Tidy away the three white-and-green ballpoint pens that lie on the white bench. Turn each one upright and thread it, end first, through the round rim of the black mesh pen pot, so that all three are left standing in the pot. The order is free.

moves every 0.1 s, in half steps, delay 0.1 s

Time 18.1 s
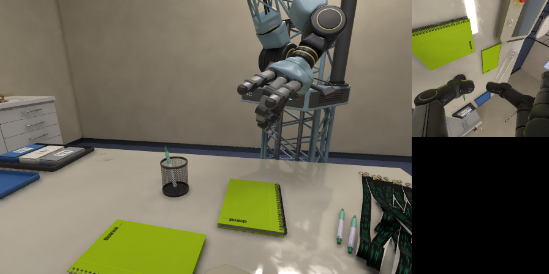C517 R536532377443576469465443426022t500476658i530625657m500521660r470625657e529392461

R580510487465536484500e516520448
R580512489465536482500e519522447
R579516493465534482500e520526443
R576520494465534482500e522530442
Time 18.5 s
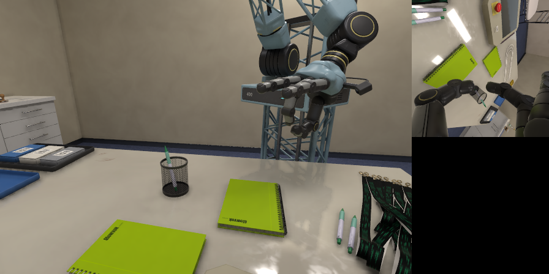C517 R555535374443573464438432460022t500476658i530625657m500521660r470625657e534398447

R576524496465534482500e523534440
R575528498466534480500
R572530501466534480500
R568532502466534480500
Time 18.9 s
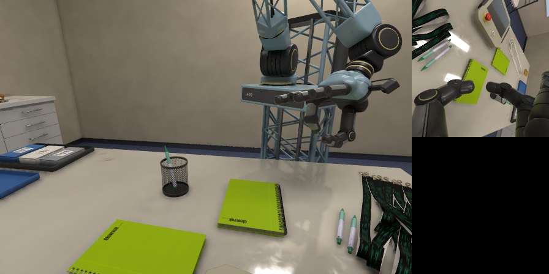C517 R569540373443572460424435492022t500476658i530625657m500521660r470625657e538404437

R563536503465534478500
R559540504465534478500
R557542505465532478500e525558439
R557550505465532476500
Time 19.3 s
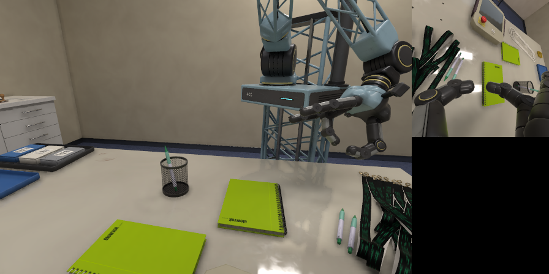C517 R583548374443570456418451528022t500476658i530625657m500521660r470625657e545413423

R552558506467532476500
R548570505472526482500
R541580503479518486500
R527578499488510490500
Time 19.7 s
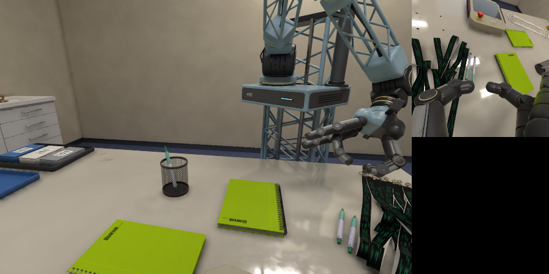C517 R595564375444568452421475556022t500476658i530625657m500521660r470625657e554433406

R513564499e514566463
R504544499
R501528498
R500512500
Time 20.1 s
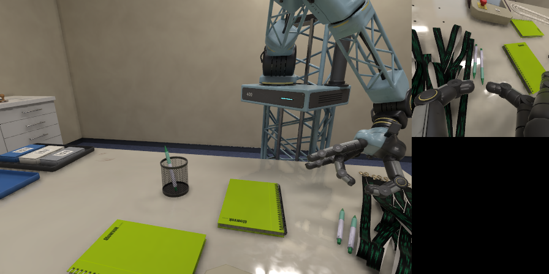C517 R597574374445568452422477558022t500476658i530625657m500521660r470625657e556443400

R500504500
hold
hold
R491504487t500502500m500499500
R481510472t500501500
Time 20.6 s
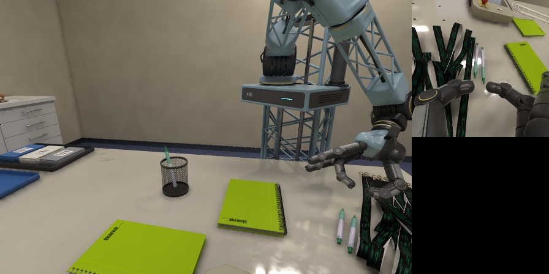C517 R597575374445568452422477558022t500476658i530625657m500521660r470625657e556444400

R473518462t500504498i500496503m500493497r500496504
R472524457t500502500i500501500m500498500r500499500
R472530459t500503499i500499501m500496499r500498502
R475534464498500499500t500500501i500502498m500501502r500502498
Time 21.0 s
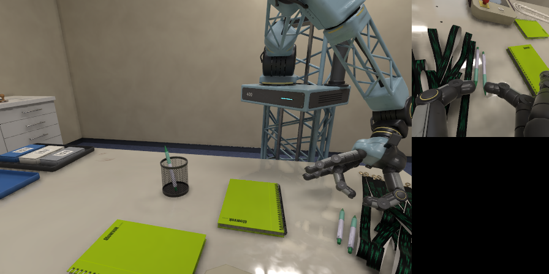C517 R592579366445568452422477558015t500479657i530622659m500517658r470623659e553446400

R482536474t500501500i500501500m500499500r500501499
R491534487t500500501i500501499m500502501r500501499
R497524495r500504496
R498516499r500505496
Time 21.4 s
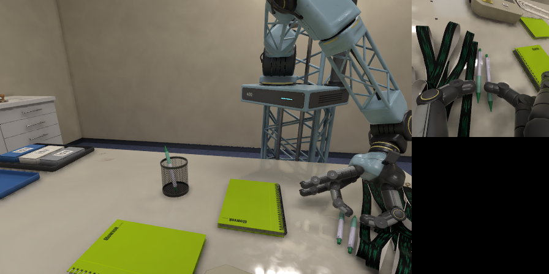C517 R588587360444568452422477558014t500480658i530624657m500517659r470621660e551452398

hold
Rt500498501r500502498
hold
Rt500497502
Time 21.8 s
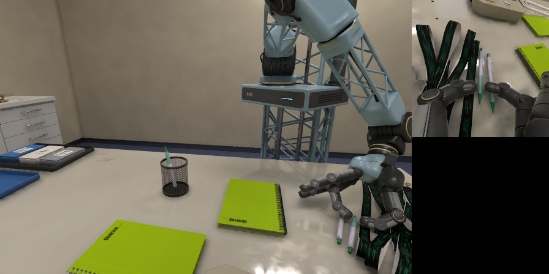C517 R588588360446568451421480558014t500481657i530624657m500519660r470625657e550453398

Rt500500501m500499500
Rt500504501m500495500
hold
Rt500504501m500495500
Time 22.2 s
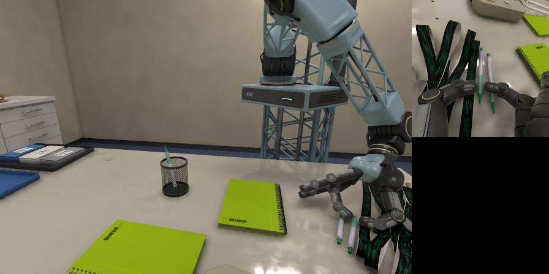C517 R588588360446568451421480558008t500484657i530624657m500515660r470625657e550453398

R496510501t500503501m500495500
Rt500503501m500495500
Rt500498501m500499500
Rt500501499i500498502m500495497r500498502
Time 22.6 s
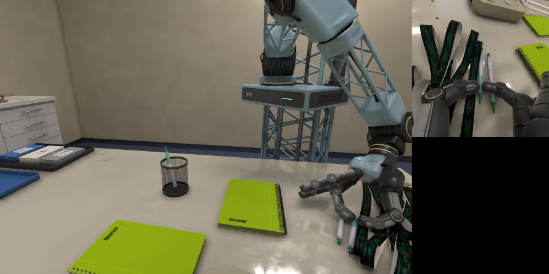C517 R588588360446568451421480558003t500486657i530624657m500513661r470625657e550453398

Rt500504498i500494505m500492495r500493506
Rt500505498i500493506m500490495
Ri500492506r500493506
Ri500492506r500492506
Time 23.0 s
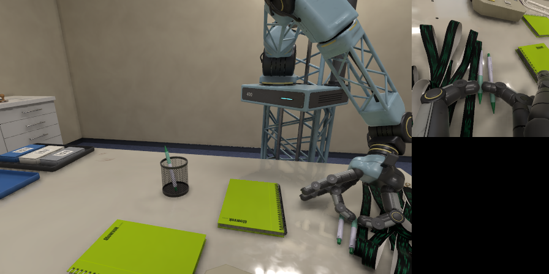C517 R588588360446568451421480558003t500486657i530618662m500512661r470619662e550453398

Ri500492506r500492506
Ri500492505r500492506
Ri500492505r500492505
Ri500492505r500494504
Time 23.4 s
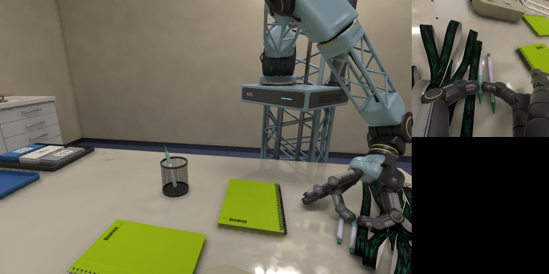C517 R588588360446568451421480558002t500486657i530608669m500512661r470610669e550453398

Ri500492505r500497501
R497508503i500492504r500497502
R498502506
R500494508i500496502r500495503
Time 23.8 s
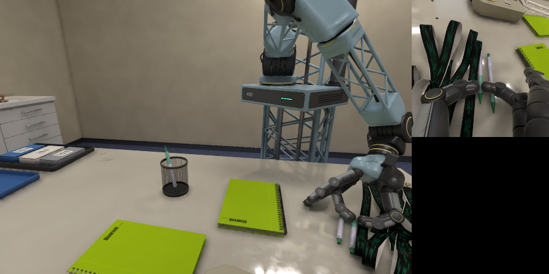C517 R588588360446568451421480558002t500486657i530599675m500512661r470605672e550453398

R509488519t500505498i500497501r500498501
R521480529
R526476534r500499500e513490499
R525476536
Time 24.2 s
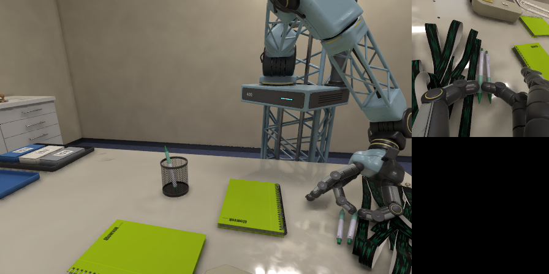C517 R591585365445568451421478558002t500486658i530595676m500512661r470602673e552451398

R521470531
R520464526r500497501
R514464518
R506470510r500496502
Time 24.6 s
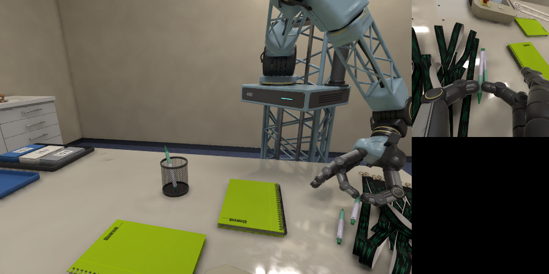C517 R596578371445568451421478558002t500486658i530595676m500512661r470599675e555447399

R501482502
Rr500497501
R500500500
hold
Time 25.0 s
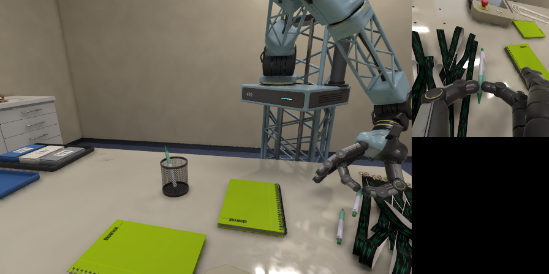C517 R596575372445568452422478558003t500486658i530595676m500512661r470595676e555443400

R499494502
R496470499502498501500
R490442499505494504500
R475420499514486510500
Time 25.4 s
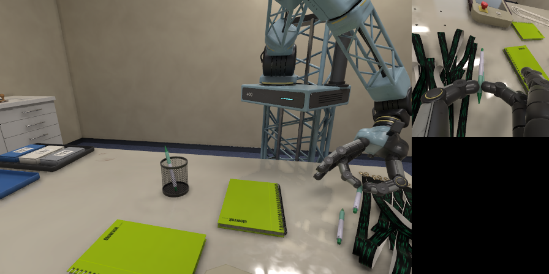C517 R596570371445568452421477557003t500486658i530595676m500512661r470594676e555441402

R461410498524478517500e464408565
R451418497532472521500e460412570
R445432497533468524500e464422569
R442442499533466524500
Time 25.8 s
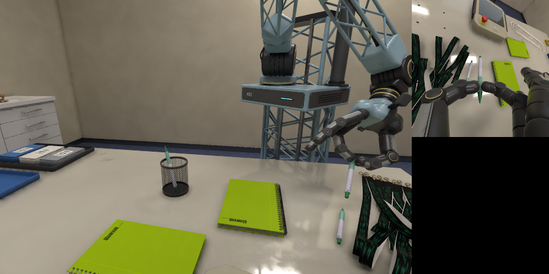C517 R587553371445570454417457536003t500486658i530595676m500512661r470594676e548422415

R438448499533466522500
R431452502533466522500
R429456503533466522500
R426460505533466522500
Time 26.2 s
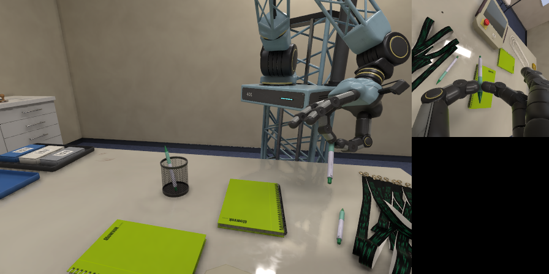C517 R571540372444572458422437496003t500486658i530595676m500512661r470594676e540405434

R422464505534466520500e470454573
R419466509534464520500e471458575
R416468512534464520500
R415470514532464519500
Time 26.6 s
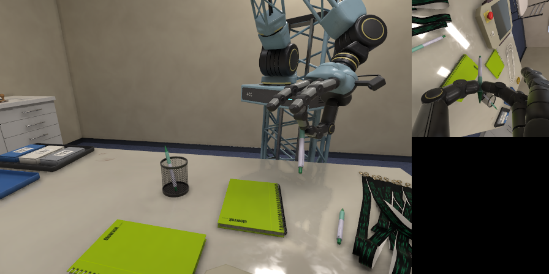C517 R556534373444573461436432464003t500486658i530595676m500512661r470594676e536397446

R414474518533466517500
R413478522533466517500
R413478524533464517500
R412480526533464517500
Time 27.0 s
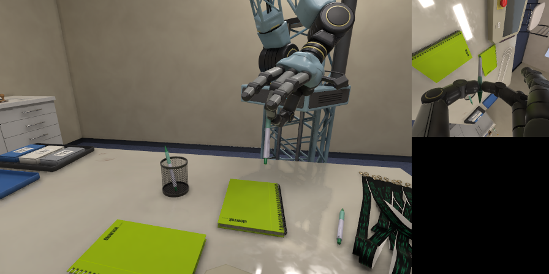C517 R537529377444575464459438433003t500486658i530595676m500512661r470594676e534389462

R412484527531464515500e496478561
R413486530531464515500e495480557
R414488534531464515500
R416490535531462515500
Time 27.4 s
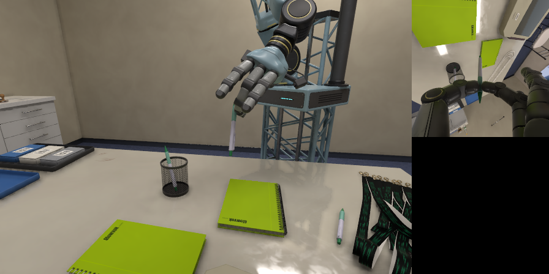C517 R518525384445577467487454412003t500486658i530595676m500512661r470594676e533384476

R416492535531462515500
R417494537531462515500
R417496539531462515500
R413498544532464513500
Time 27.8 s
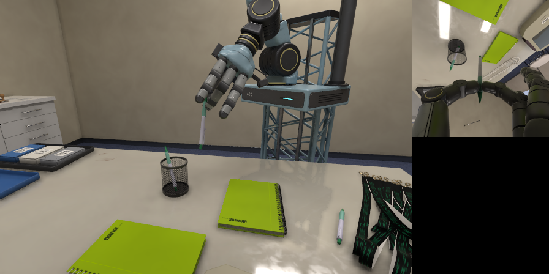C517 R500524392446578470519476405003t500486658i530595676m500512661r470594676e535381485

R408500547528466512500e489498534
R411502546522472510500e483502533
R416504541515482506500
R438504529507490504500
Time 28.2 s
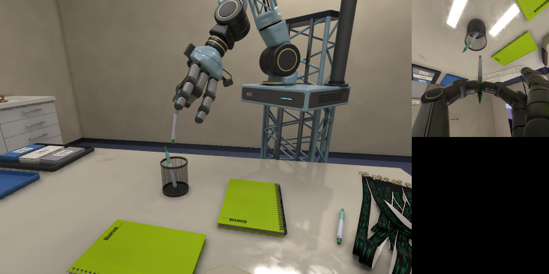C517 R478525403446580473543498410003t500486658i530595676m500512661r470594676e532380494

R462504518503496503500
R483502510
hold
R500500500
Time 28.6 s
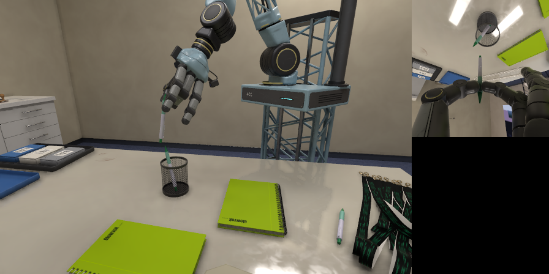C517 R473525405446580473545500411003t500486658i530595676m500512661r470594676e531380495

hold
hold
Re510498494
Re520494487
Re524492482
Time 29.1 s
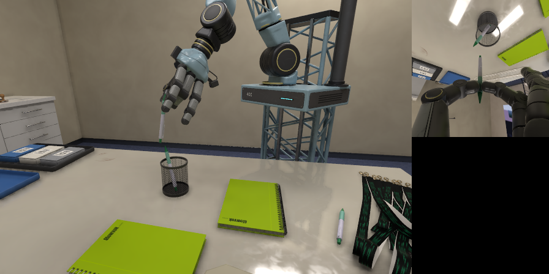C517 R473525405446580473544500410003t500486658i530595676m500512661r470594676e531380494

Re524492482
Re523494484
Re521494485
Re521494485
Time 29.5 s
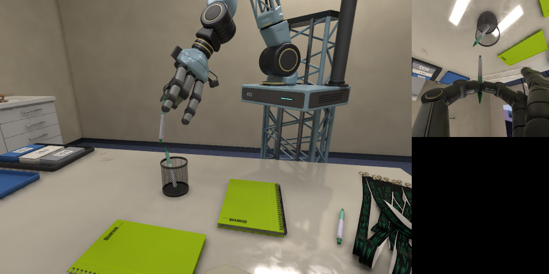C517 R473525405446580473545500410003t500486658i530595676m500512661r470594676e536379490

Re521496485
Re521496485
Re518496486
Re518496486
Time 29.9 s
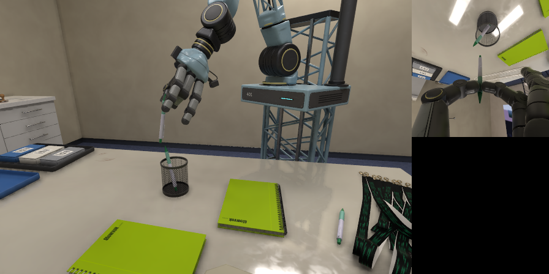C517 R473525405446580473545500411003t500486658i530595676m500512661r470594676e541378487

Re518496486
Re518498486
Re518498488
Re516498488
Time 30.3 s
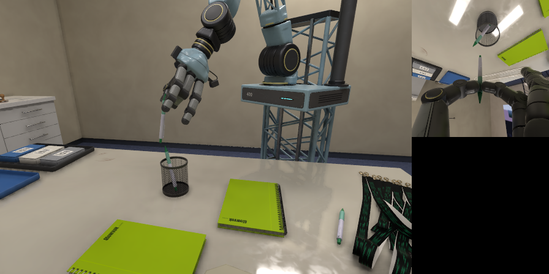C517 R473525405446580473545500410003t500486658i530595676m500512661r470594676e545377484

Re516498488
Re516498488
Re516498488
R500498500e516498488
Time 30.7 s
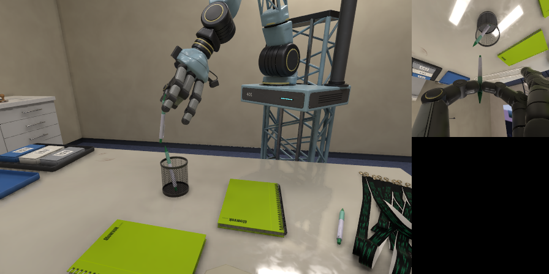C517 R473525405446580473545500410003t500486658i530595676m500512661r470594676e548377482

Re516498488
Re516500488
Re516500488
Re516500488
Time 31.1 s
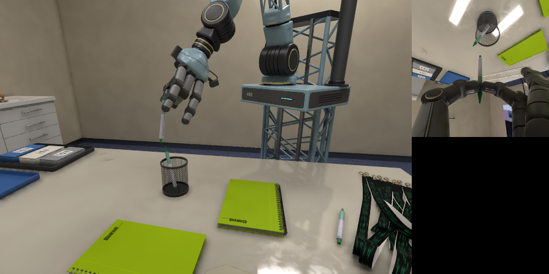C517 R473525405446580473545500410003t500486658i530595676m500512661r470594676e551377479

hold
Re514500487
R498500501e519500484
Re516500486
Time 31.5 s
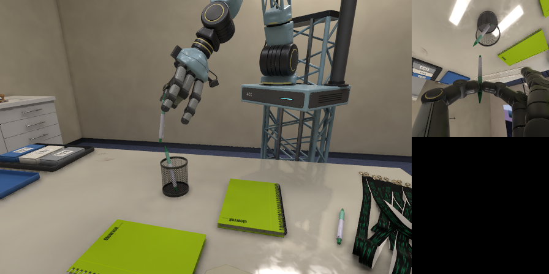C517 R473525405446580473545500410003t500486658i530595676m500512661r470594676e554376477

Re513500489
Re515500490
Re516502488
Re516500488
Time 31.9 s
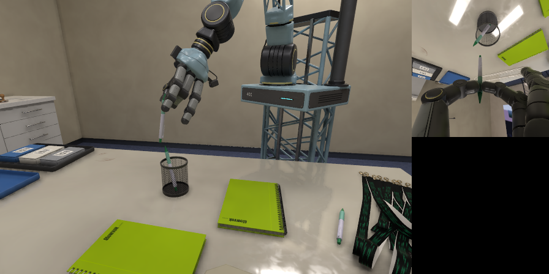C517 R473525405446580473545500410003t500486658i530595676m500512661r470594676e557377474

Re514500487
Re514502487
Re516502488
hold
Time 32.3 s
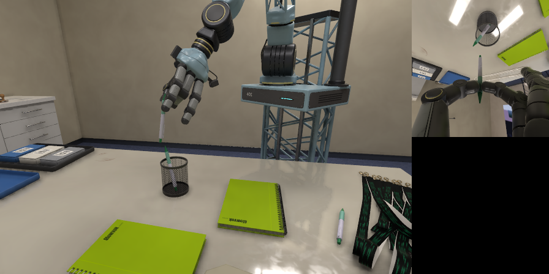C517 R473525405446580473545500410003t500486658i530595676m500512661r470594676e561377471

Re513502489
Re516502486
Re516502486
hold
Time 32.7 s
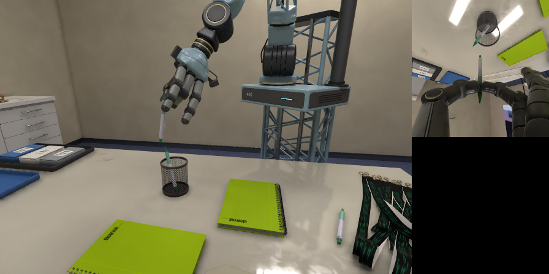C517 R473525405446580473545500410003t500486658i530595676m500512661r470594676e563377469

Re513502491
R500498500e516502488
Re513502489
Re511502491
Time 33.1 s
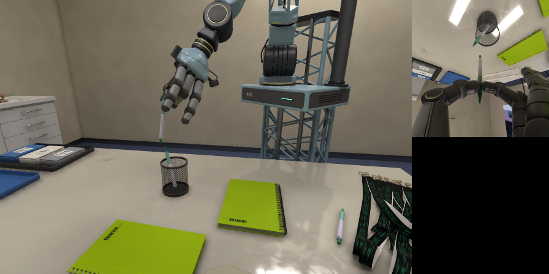C517 R473525405446580473545500411003t500486658i530595676m500512661r470594676e566378467

Re509502490
Re508502492
Re508502492
Re508502492
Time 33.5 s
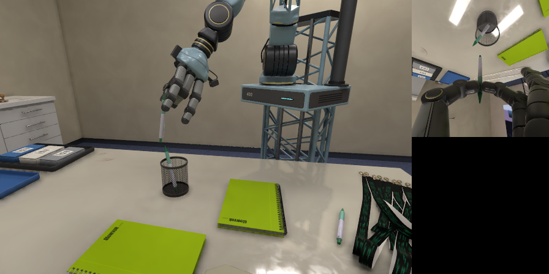C517 R473525405446580473545500410003t500486658i530595676m500512661r470594676e568378465

Re508502494
Re508502494
hold
Re505502495
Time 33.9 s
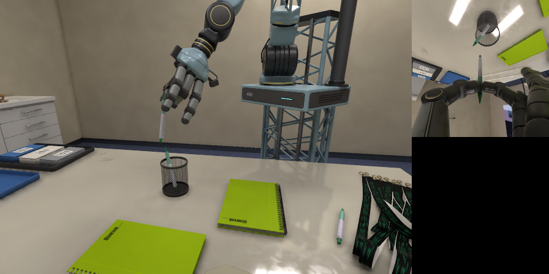C517 R473525405446580473545500410003t500486658i530595676m500512661r470594676e570379463

Re506502493
hold
Re505502495
hold
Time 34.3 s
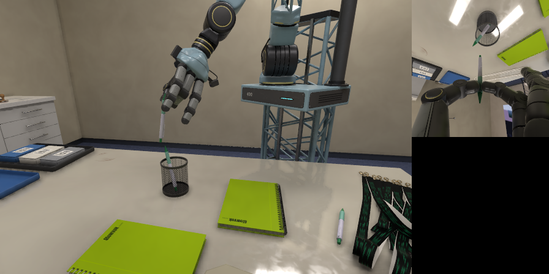C517 R473525405446580473544500410003t500486658i530595676m500512661r470594676e571379462

Re505502495
R507500498501500498500
R516500496504500493500
R522502494508500486500
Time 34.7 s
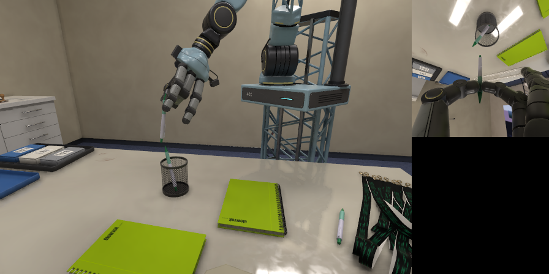C517 R474525405447581474544500410003t500486658i530595676m500512661r470594676e572379461

R525506492510500478500e526512474
R519520493510500478500
R509542498508500486500
R506560500504500493500
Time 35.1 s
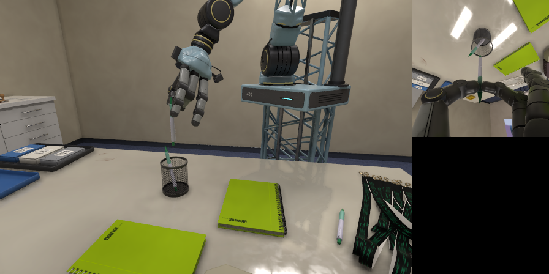C517 R479529404459589479545500411003t500486658i530595676m500512661r470594676e577381456

R502566501
R499566502
R500566500
R502564501
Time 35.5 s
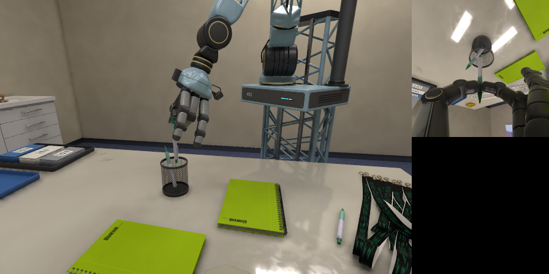C517 R480543404460590481544500410003t500486658i530595676m500512661r470594676e567386450

R501564502
R501560502
R500550500
R500536500
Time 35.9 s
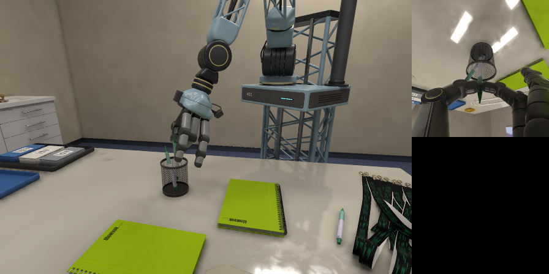C517 R480557404460590481544500410003t500486658i530595676m500512661r470594676e552391446

R500524500
R500514500
hold
hold
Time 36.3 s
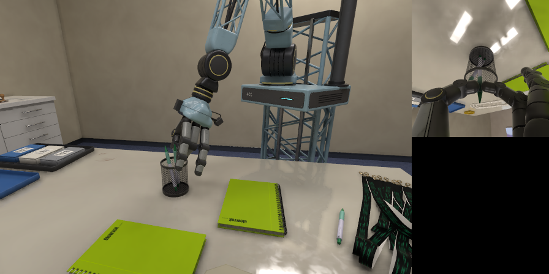C517 R480562404461590480545500410003t500486658i530595676m500512661r470594676e546394445

hold
hold
R500500500t500504498m500495498
Rt500501500m500499500
Rt500499500m500501500
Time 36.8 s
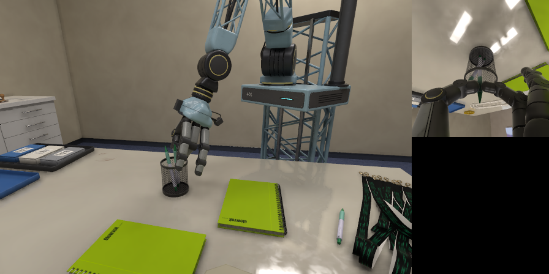C517 R480562404461590480545500411003t500486658i530595676m500512661r470594676e545394445

hold
Rt500498500m500502500
Rt500496500i500512494m500504500r500513494
Rt500493500i500517491m500507499r500520489
